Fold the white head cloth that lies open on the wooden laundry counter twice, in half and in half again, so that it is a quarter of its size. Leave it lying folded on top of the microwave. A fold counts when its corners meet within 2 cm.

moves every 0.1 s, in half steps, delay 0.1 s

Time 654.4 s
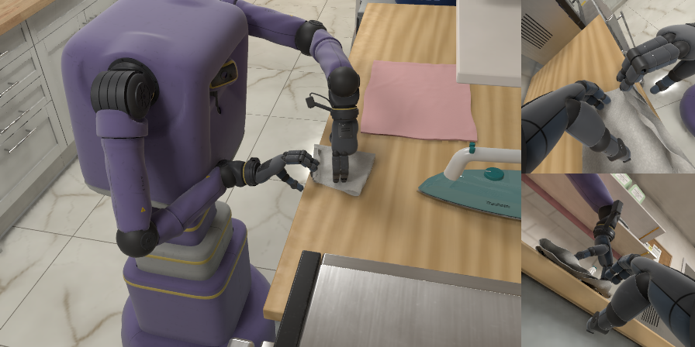C537 R509707517588541478539409484070t516497606i526583607m507583607e413709471 L529701520500597524500476597075t517505606i526415607m507415607e519655605

R499504513488500485500
R500504514489500488500
R499504509493500493500
R500506504
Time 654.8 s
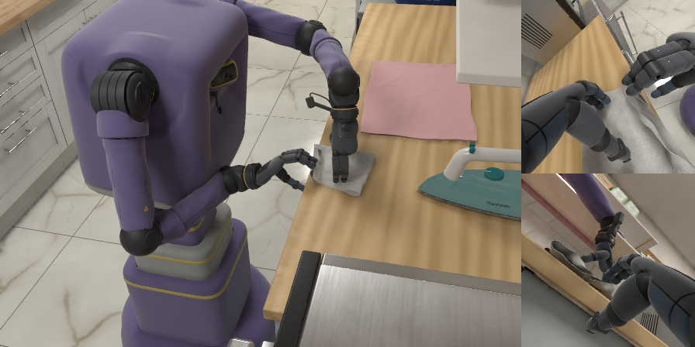C537 R509708519592532475531405492070t516497606i526583607m507583607e414710473 L529701520500597524500476597075t517505606i526415607m507415607e519655605

R499506502
R500506500
R500506500
R500504500
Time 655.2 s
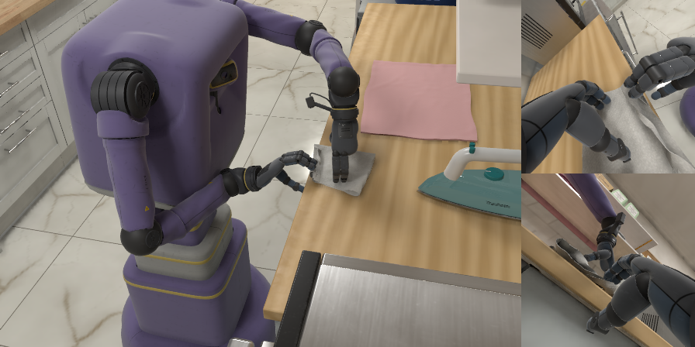C537 R509710519592532475531405492070t516497606i526583607m507583607e414710473 L529701520500597524500476597075t517505606i526415607m507415607e519655605

R500504500
R500504500
R500504500
R500506500
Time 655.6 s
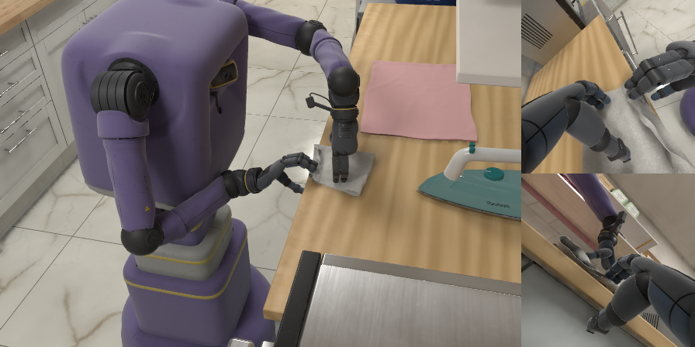C537 R510711519592532475531405492070t516497606i526583607m507583607e415710473 L529701520500597524500476597075t517505606i526415607m507415607e519655605

R500506500
R500504500
R499504502
R499504502
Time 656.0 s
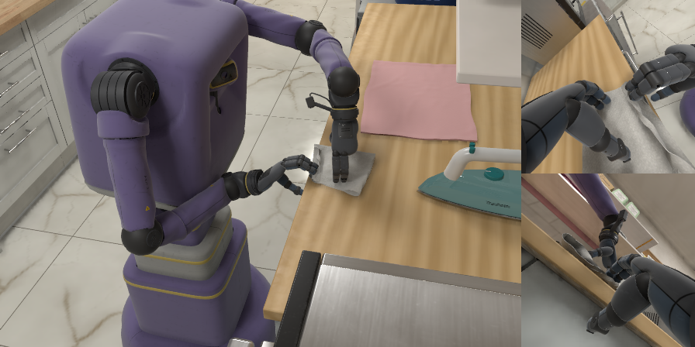C537 R510712519592532475531405492070t516497606i526583607m507583607e415710473 L529701520500597524500476597075t517505606i526415607m507415607e519655605

R500504500
R500504500
R500502500
hold
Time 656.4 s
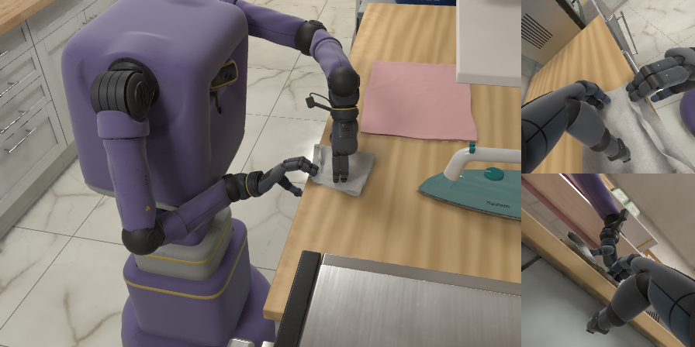C537 R510714519592532475531405492070t516497606i526583607m507583607e415710474 L529701520500597524500476597075t517505606i526415607m507415607e519655605

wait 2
R499502502
R499504502
R497506501
R497504501
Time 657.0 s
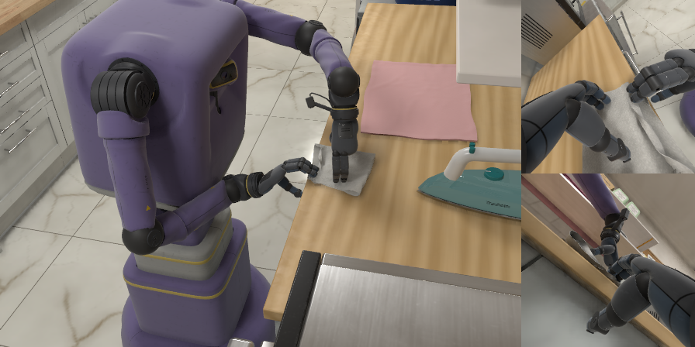C537 R510715519592532475531405492070t516497606i526583607m507583607e415710474 L529701520500597524500476597075t517505606i526414607m507415607e519655605

R499504502
R500504500
hold
Ri500498500m500498500
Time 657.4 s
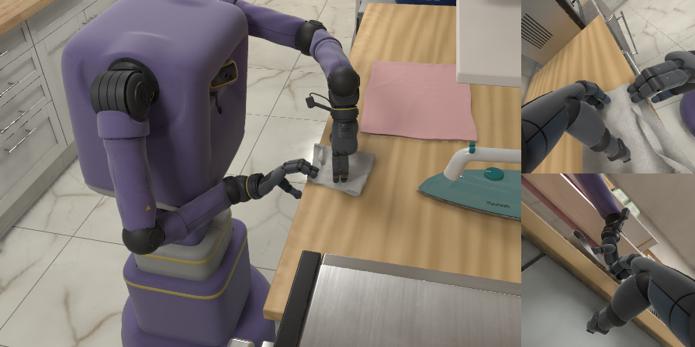C537 R510716519592532475530405492072t516497606i526584606m507585606e415710474 L529701520500597524500476597075t517505606i526414607m507414607e519655605

hold
Ri500497500m500497500
hold
Ri500497500m500497500 Li500499499m500499499
Ri500496500m500496500
hold
Li500499500m500499500
R499494502500500500500
R497488501i500496501m500496501 Li500499501m500499501
R497482501
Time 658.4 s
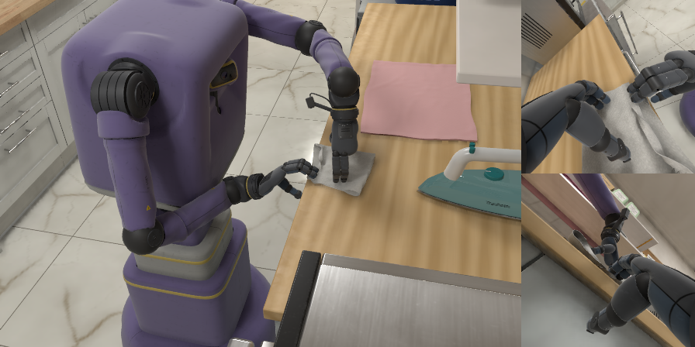C537 R510715519592531475530405492070t516497606i526583606m507583606e415710474 L529701520500597524500476597075t517505606i526414606m507414606e519655604

R497478501i500500501m500500501
R493480493i500502500m500502500
R487484487
R485488483
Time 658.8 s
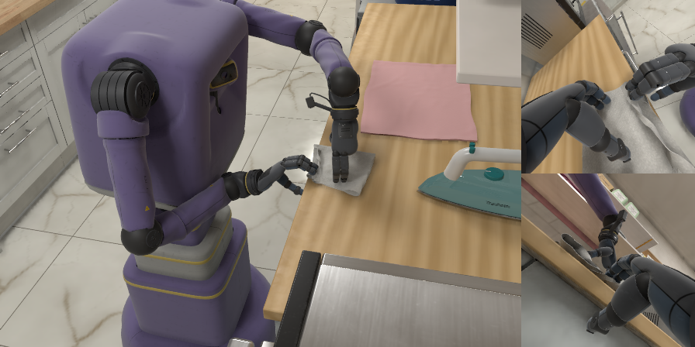C537 R509711518592532475530405492069t516497606i526581607m507581607e413709472 L529701520500597524500476597075t517505606i526414606m507414606e519655604

R484490485i500501500e494492480
R488494490m500501500
hold
hold
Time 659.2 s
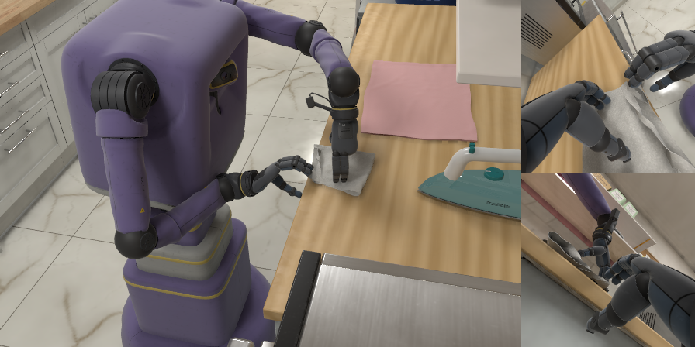C537 R506710515592532475530405492070t516497606i526582607m507582607e412708469 L529701520500597524500476597075t517505606i526415607m507415607e520656605

hold
R500506500 L496490510
R499514497 L494476520
R497516498 L492468535
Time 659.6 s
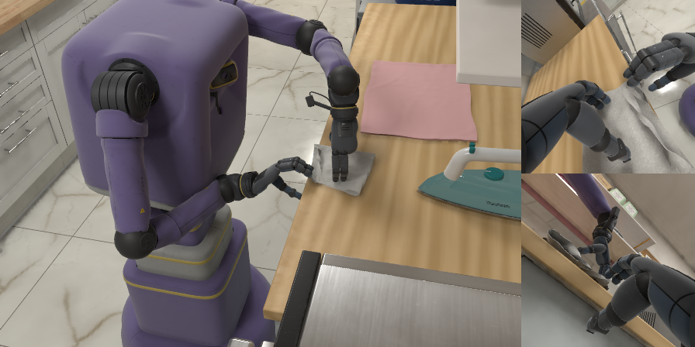C537 R507711515592532475530405492070t516497606i526583607m507583607e412708469 L529700521500597525500475597076t517505606i526414607m507414607e520655605

R497516498 L487468551i500501500m500501500
R497512501 L484476566500502496500e513486565
R499506502 L483484575501504491500
R499504502 L483492572501504487500
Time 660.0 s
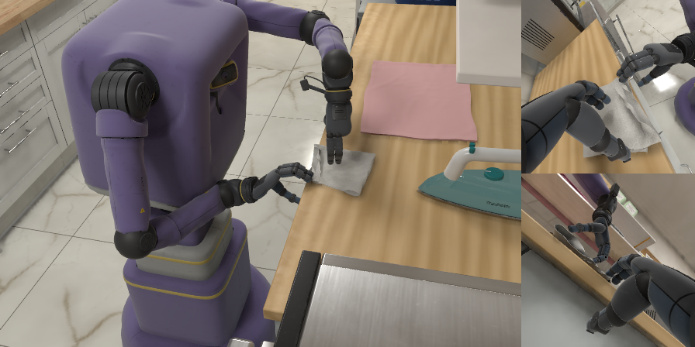C537 R506715514592531475530405492070t516497606i526583607m507583607e412708469 L526694535504597525500475597075t517505606i526414607m507414607e523652620

R499504502 L484500563502504482500
R497502501 L482504558501506477500
R498502499 L482506558502508475500
R498504499 L484506551502506478500
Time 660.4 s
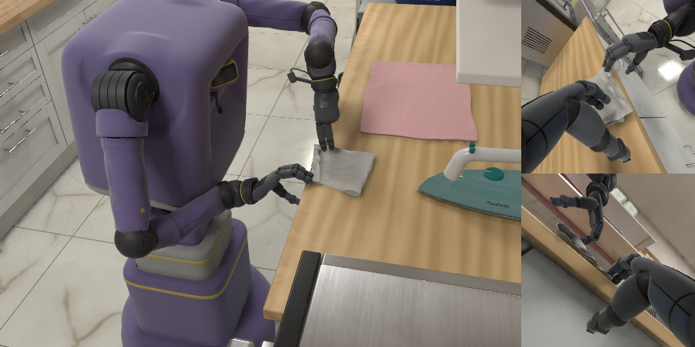C537 R506716514592531475530405492070t516497606i526583607m507583607e412708469 L524695547519595525500475597075t517505606i526414607m507414607e523652630

R499504502 L487506539502504482500
L493504522
Ri500499500 L497500508499502497500
hold
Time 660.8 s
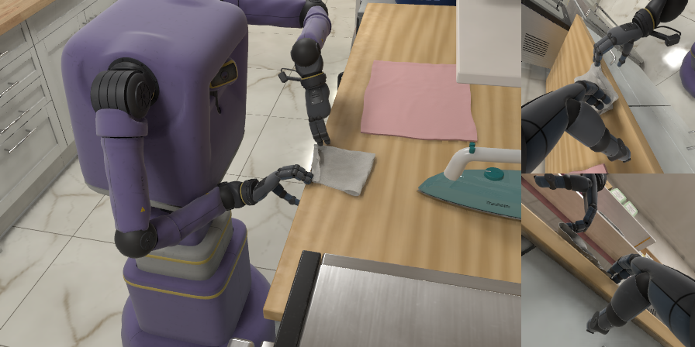C537 R506716514592531475530405492072t516497606i526584607m507584607e412708470 L522696554529592525500474597075t517505606i526414607m507414607e522652638

Ri500498500
L498498499
R498500499i500497500 L498502496
L498508496
R500502500 L498510496
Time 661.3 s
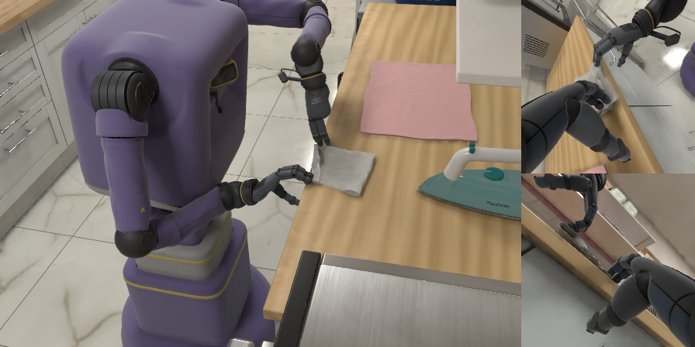C537 R506716514592531475530405492072t516497606i526585607m507585607e412708470 L522697553529592524500474597075t517505606i526414607m507414607e522653637

Ri500496500 L498508496
R497502501m500498500 L498508496
R497504501 L498506499
Ri500494500 L499506502
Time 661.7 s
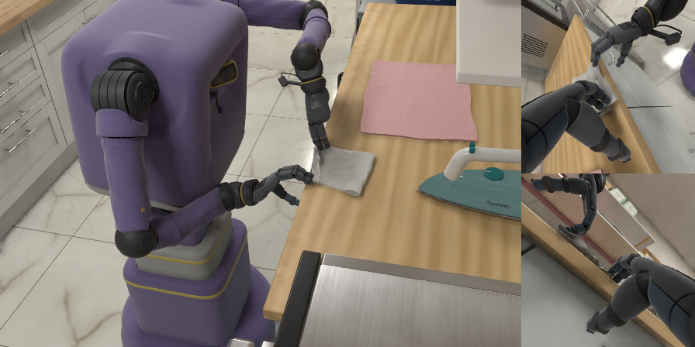C537 R506717514592531475530405492072t516497606i526585606m507585606e412708470 L522699553529592524500474597075t517505606i526414607m507414607e522654637

Ri500493500 L499506502
L499504502
Ri500492500 L497504501
hold
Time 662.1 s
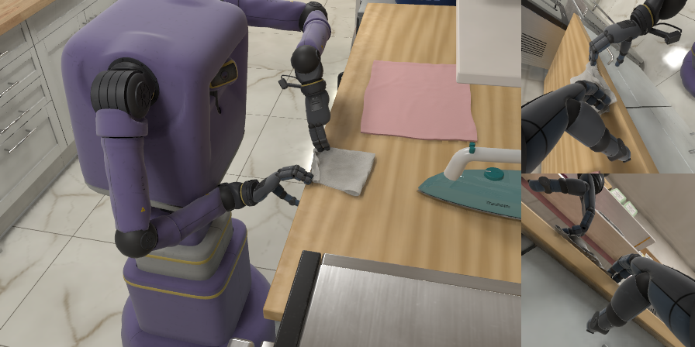C537 R506717514592531475530405492073t516497606i526586606m507586606e412708470 L522700553529592524500475597075t517505606i526415607m507415607e522655637

Ri500491500
hold
Ri500490500
Li500499500
Ri500489500 L501502503
L503502507
Ri500489500 L504502509
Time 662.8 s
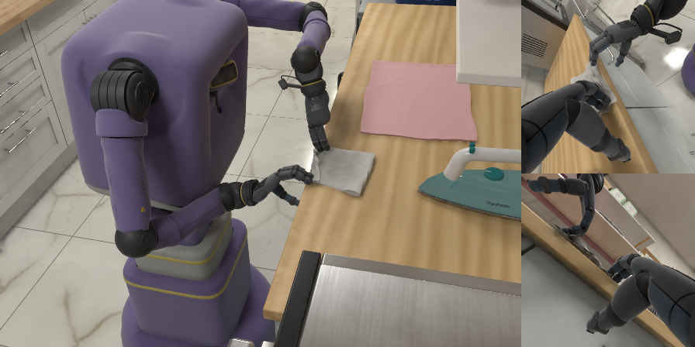C537 R506717514592531475530405492072t516497606i526585606m507585606e412708470 L522700553529593524500475597074t517505606i526415607m507415607e522655638

Ri500488500 L504502509
L502502508
L502502508
Ri500487501 L504502509
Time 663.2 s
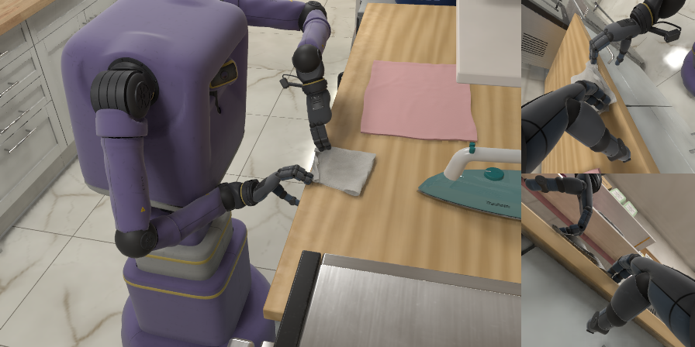C537 R506717514592531475530405492072t516497606i526585606m507585606e412708470 L523700554529593523500475597076t517505606i526414606m507414606e522655639

L504502509
L503502507
Ri500487500 Li500501500
Ri500486500m500498500
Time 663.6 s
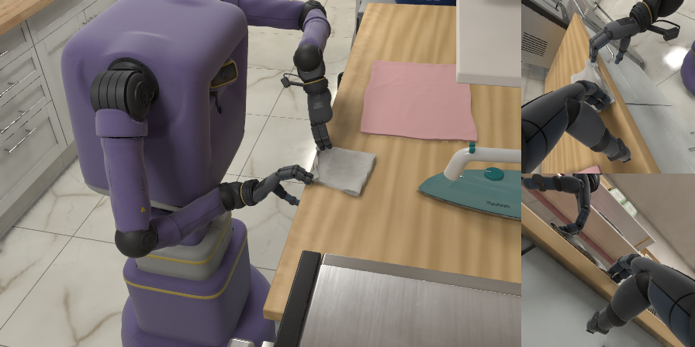C537 R506717514592531475530405492072t516497606i526584606m507584606e412708470 L524700555529593523501475597076t517505606i526414606m507414606e521654640

hold
Rm500497500
Ri500486500 Li500502500
hold
Ri500486500 L501502506
R497504501m500497501 L502502508i500502501
Ri500485500 L502502508
L502502508
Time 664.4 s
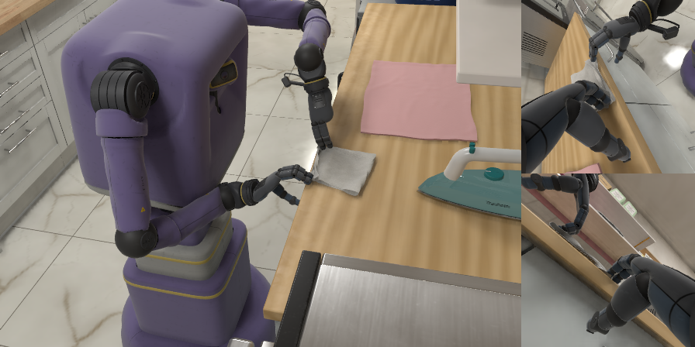C537 R506716514592531475529405491071t516497606i526583606m507583606e412708470 L524700556529593523500475597076t517505606i526414606m507414606e521654641

R497504501 L501504510
L501504510
L502502508
Li500503501
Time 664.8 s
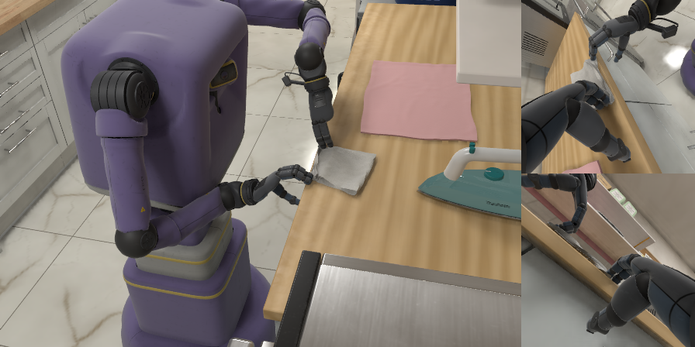C537 R507716514592531475529405491070t516497606i526583607m507583607e412708470 L524700557529593523500476597076t517505606i526414607m507414607e521654642

hold
Li500503500
hold
Ri500487500
hold
R497504501
R497502501
R497498501m500499500
R497494501
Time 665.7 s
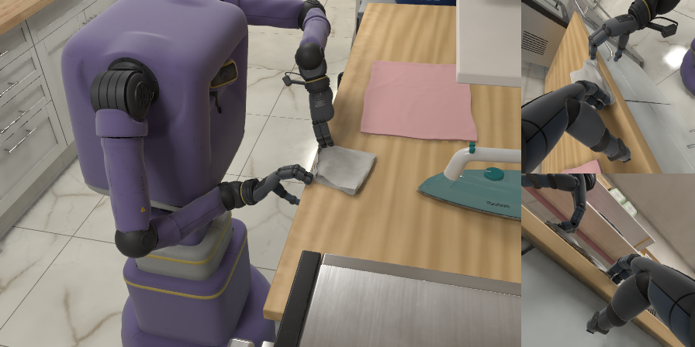C537 R507716514592531475530405491069t516497606i526582607m507582607e412708470 L525700557529593524500475597074t517505606i526415607m507415607e521654642

R497490501i500489499m500501500
R497488501i500491499m500503500 Li500501500
R496484500i500493500
R493478500i500500499
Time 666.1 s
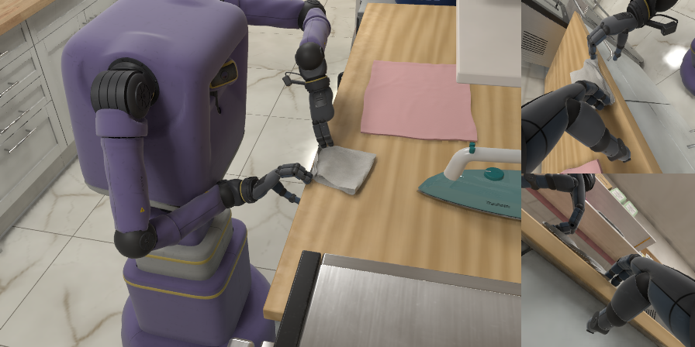C537 R506714514592532475530405492065t516497606i526577607m507577607e412708469 L525700557529593524500475597074t517505606i526415606m507415606e521654642

R491476504i500504500
R487480506i500505500
R484482506i500504500m500504500
R488488504
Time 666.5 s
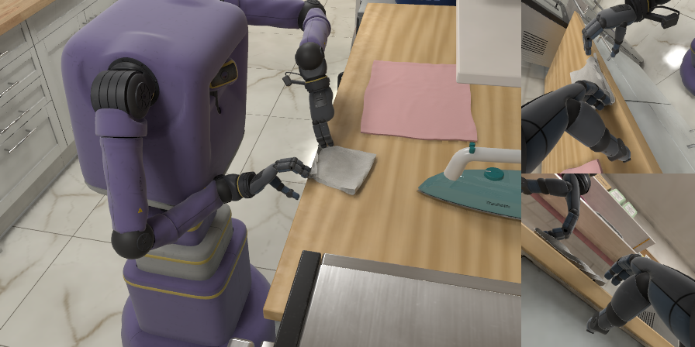C537 R505710515592532475531405492068t516497606i526581607m507581607e410708468 L525700557529593524500475597074t517505606i526415606m507415606e521654642

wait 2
Li500500501
L499500502
R493498503 L498488496
R487498506 L498474489
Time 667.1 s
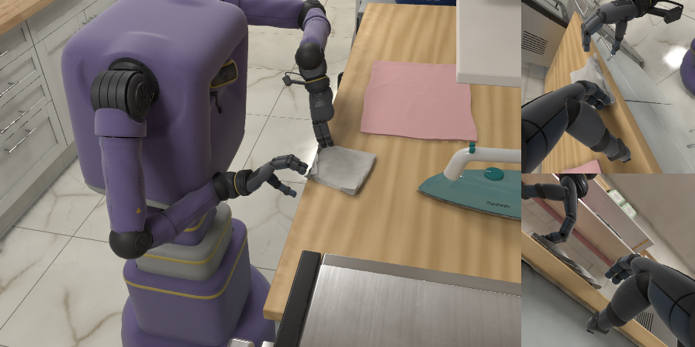C537 R503709515592531475530405492070t516497606i526583607m507583607e409707468 L525700557529593524500475597075t517505606i526415607m507415607e521654641

R484502506 L498466473
R485506505 L496470457502498501500i500500499e511480453
R490512501 L497478441502498504500e511484438
R496516500 L499486431500498507500e507494429
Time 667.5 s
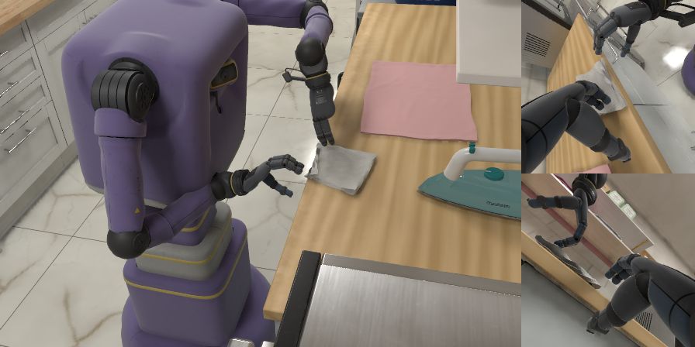C537 R500710516592532475530405492070t516497606i526583607m507583607e408708469 L525694550528593525500474597075t517505606i526415607m507415607e523650632

R500518500 L499496431499496513500e501502432
R499518502 L499502438498494518500
R499518502 L500506443499494523500
R499516502 L500510448499494523500
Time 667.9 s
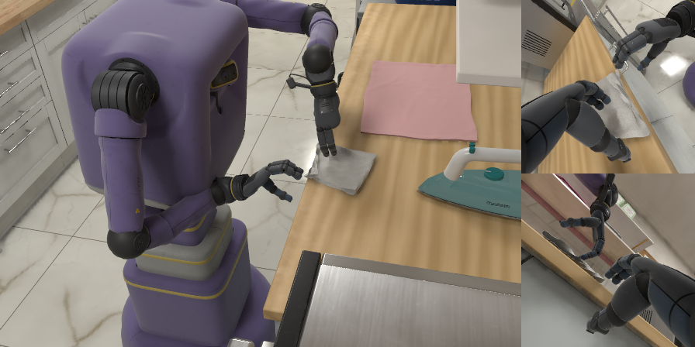C537 R500715516592531475530405492070t516497606i526583607m507583607e408708470 L525694535517595526500474597075t517505606i526415606m507415606e523651618

R499508502 L500510455498494522500
L499510464498496518500
L500510481501498510500
L498512496
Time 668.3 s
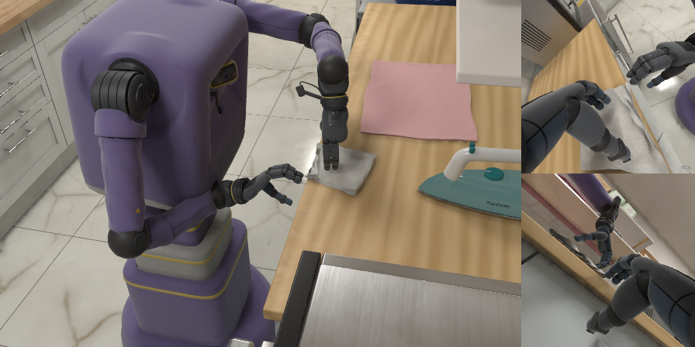C537 R500717516592531475530405492070t516497606i526583607m507583607e408708470 L525696526501597526500474597075t517505606i526415606m507415606e521653610

L498514503
L499512502
L499510502
L499508502
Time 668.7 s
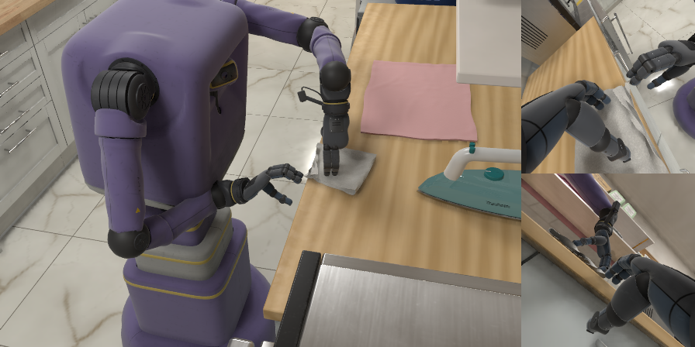C537 R500717516592532475530405492070t516497606i526583607m507583607e408708470 L525700525500596526500474596075t517505606i526415606m507415606e521655609

L499506502
L498508503
Li500499500
L500506504
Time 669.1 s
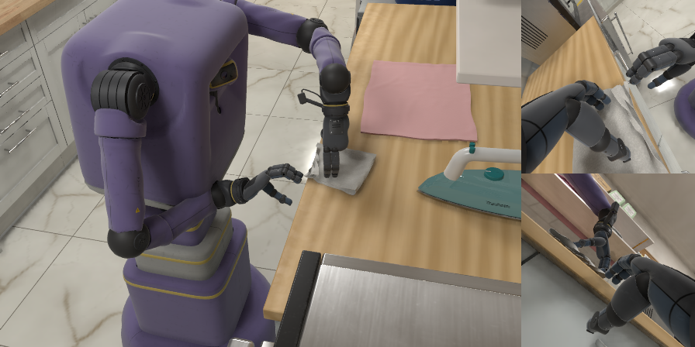C537 R500716516592532475530405492070t516497606i526583607m507583607e408708470 L524701525500597525500475597074t517505606i526416606m507416606e521656610

hold
Lm500498501
Li500498501
R503498499
R507496500
R510492499 Li500498500m500498500
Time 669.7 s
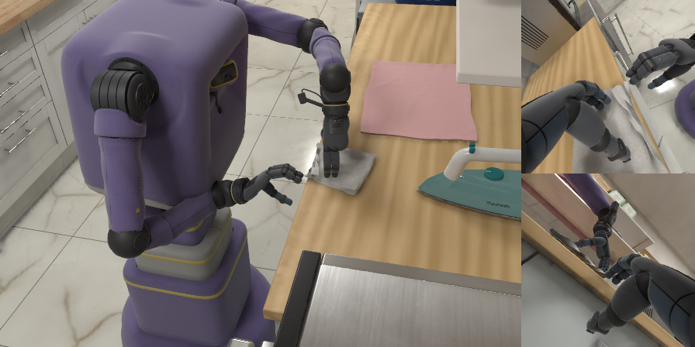C537 R501717516592531475530405492070t516497606i526583607m507583607e409708470 L525700525500597525500475597074t517505606i526415607m507415607e521656610

R511488498 Li500497500
R511486498 Lm500497499
R512486496 Li500497499
R514484497
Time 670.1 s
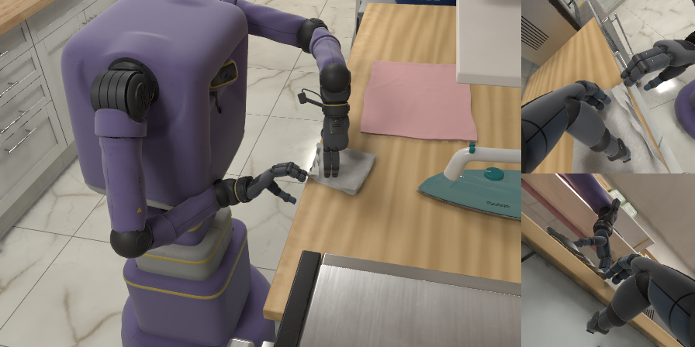C537 R503715515592532475530405492070t516497606i526583607m507583607e410708470 L525700525500597525500475597074t517505606i526415607m507415607e521656610

R514486497
hold
R500496500
hold
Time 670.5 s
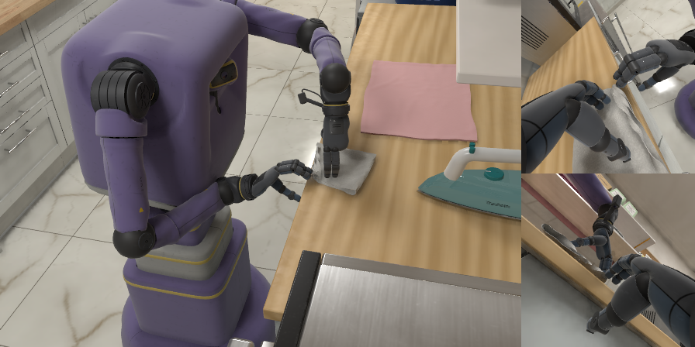C537 R506713515592532475530405492070t516497606i526583607m507583607e411708470 L525701525500597525500475597075t517505606i526414606m507414606e521656610

hold
R497494501
R497490501
R498488499
R500488500
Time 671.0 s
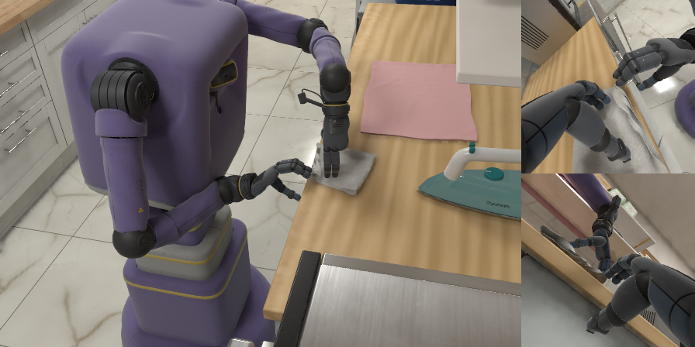C537 R506711515592532475530405492070t516497606i526583607m507583607e411708469 L525701525500597525500475597075t517505606i526414606m507414606e521656610

hold
hold
Li500498501m500498501
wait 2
R503500499 Li500498500m500498500
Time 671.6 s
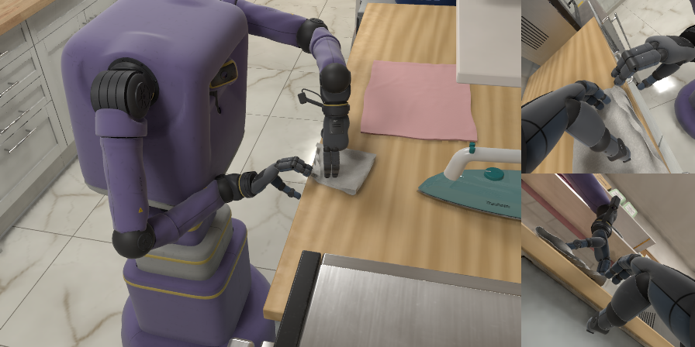C537 R506710515592531475530405492070t516497606i526583607m507583607e411708469 L525700525500597525500475597075t517505606i526415607m507415607e521656610

R506502499
R508506498
R506510499
R503512499 Li500498499m500498499
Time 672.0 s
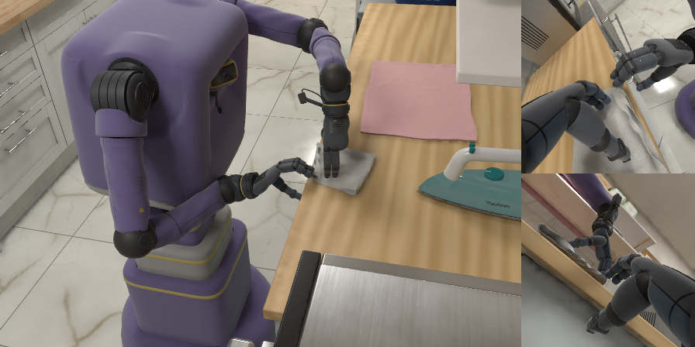C537 R507712514592531475530405492070t516497606i526583607m507583607e412708469 L525700525500597525500475597075t517505606i526415607m507415607e521656610

R502512501
R502510501
R500508500
R497506501e508500498
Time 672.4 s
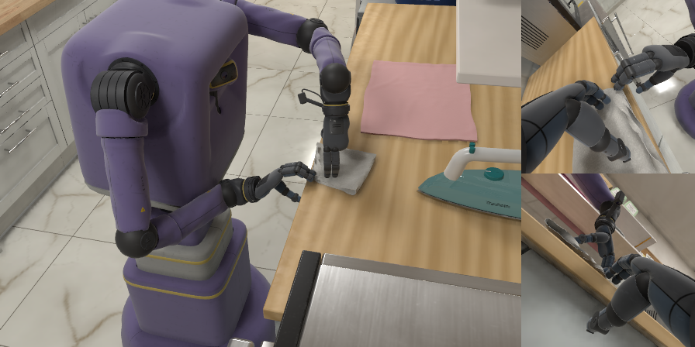C537 R508715514592531475530405492070t516497606i526583607m507583607e413708470 L525701525500597525500475597075t517505606i526414606m507414606e521656610

R497504501 Li500498500
R500502500
hold
hold
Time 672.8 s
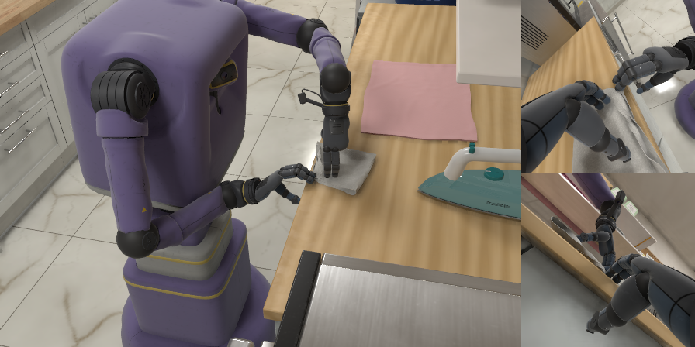C537 R508716514592531475530405492071t516497606i526584607m507584607e413708470 L525701525500597525500475597075t517505606i526414606m507414606e521656610

R499500502i500499500
R499504502
R499506502i500498500 Lm500498501
Li500498501
R499504502
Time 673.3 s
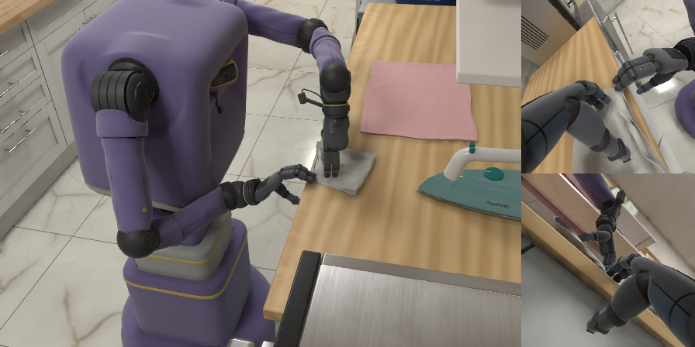C537 R508716514592531475530405492072t516497606i526585606m507585606e413708470 L525701525500597525500475597075t517505606i526414606m507414606e521656610

Ri500496500
Ri500495500 Lm500498500
Ri500494500
hold
Ri500493500 Li500498499
R500500500 Lm500498499
R500496500i500492500
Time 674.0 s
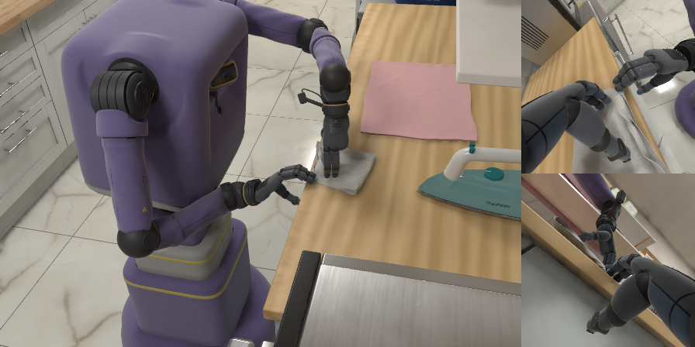C537 R508716514592531475530405492073t516497606i526585606m507585606e414709470 L525700525500597525500475597075t517505606i526415607m507415607e521656610

R497490501i500492500
R497484501i500492500
R499480502
R499474502i500497500
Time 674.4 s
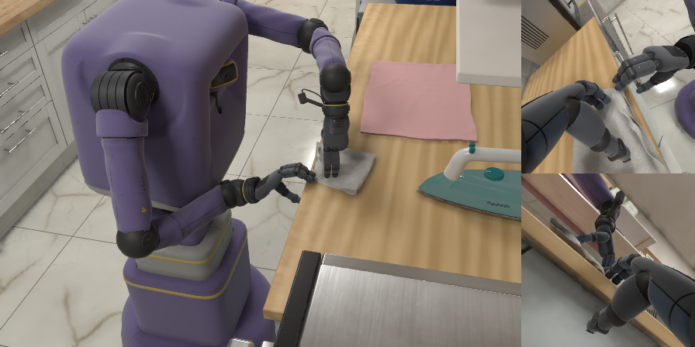C537 R508714514592532475530405492068t516497606i526581607m507581607e413708469 L525701525500597525500475597075t517505606i526415606m507414606e521656610

R494472501i500501500
R489474502i500502500
R483476504i500502500
R477484507
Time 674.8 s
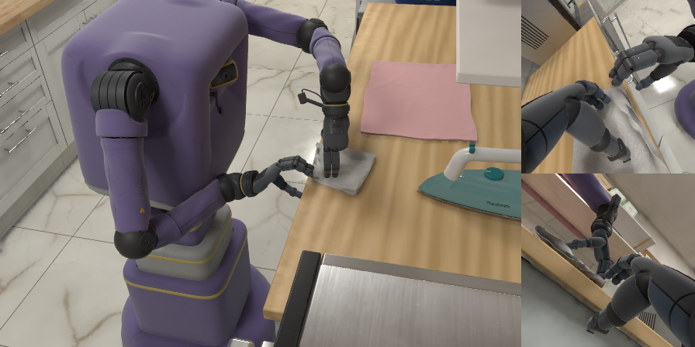C537 R507709514592532475530405492069t516497606i526582607m507582607e412708469 L525701525500597525500475597075t517505606i526414606m507414606e521656610

R473492509
R481496507 Li500498501m500498501
hold
R497498501
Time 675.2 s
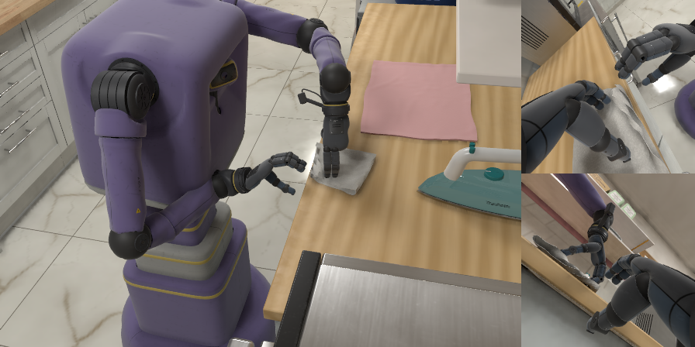C537 R502708516592531475530405492070t516497606i526583607m507583607e409708468 L525700525500597525500475597075t517505606i526415607m507415607e521656610

Li500498500m500498500
R500496500501500503500
R507492497503496514500 L498498503
R510486495506490525500 L499488502
R510482495507488530500 L502480497
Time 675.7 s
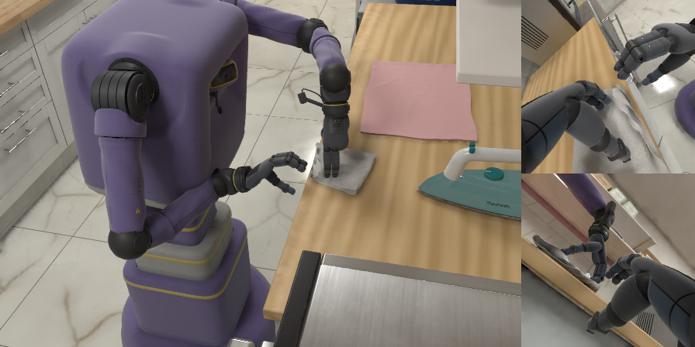C537 R503707515590538478537408491070t516497606i526583607m507583607e409707466 L525700526500597525500475597076t517505606i526413607m507413607e521656609

R512482496507490533500 L506476494i500501500m500501500
R514486497506490535500e522488481 L512482489
R515490498506490535500e532488480 L515494484
R517494496506494535500e537492486 L513506487
